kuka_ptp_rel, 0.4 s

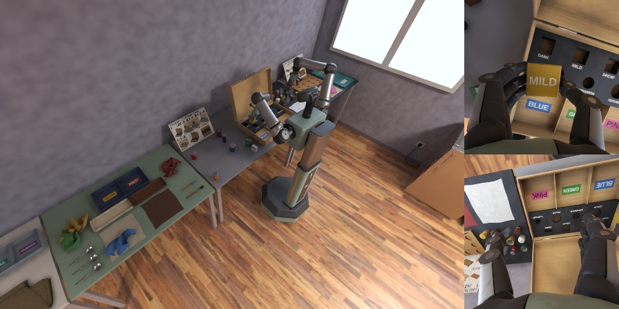R joints -20 147 27 92 -81 51 31, 498 -373 433, 0 0 -100, 0 100 0, 126, tips 0 -75 145, 23 74 147, 0 74 147, -23 74 147. L joints 124 4 -128 98 -58 8 -73, 595 39 202, 36 10 -93, 28 -96 0, 45, tips 0 33 145, 23 -29 147, 0 -29 147, -23 -29 147. Torso joints 734. Base. Camera -627 1256 1618, 52 -40 -76, -62 -79 -1

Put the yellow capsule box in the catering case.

L: PTP_REL {A1 -3.22, A2 -5.40, A3 -1.08, A4 -10.76, A5 4.61, A6 2.38, A7 -12.76}
L: GRIP(29.9)
